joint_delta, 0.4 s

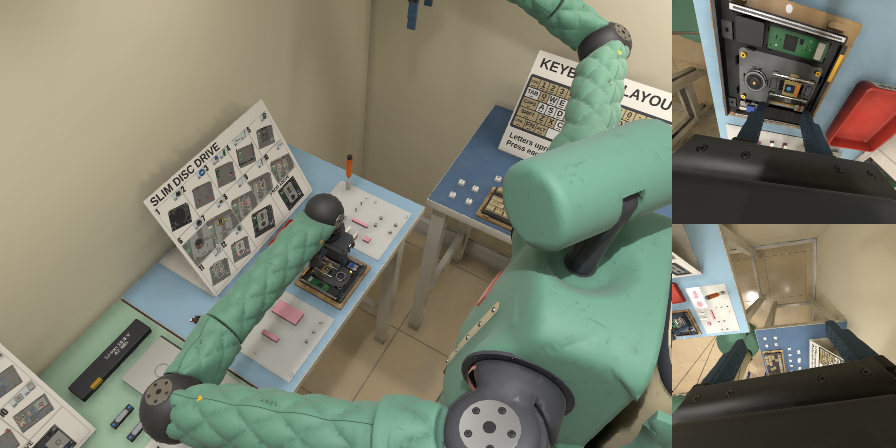R joints -27 88 54 105 95 -116 14, 543 -718 1225, 0 0 -100, 0 -100 0, 110. L joints 69 14 -90 113 -111 83 2, 531 -200 834, -3 -17 -99, 99 -12 -1, 47. Torso joints 670. Camera 174 535 1978, 27 -57 -78, -90 -44 0

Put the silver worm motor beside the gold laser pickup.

L499499498498498499499494
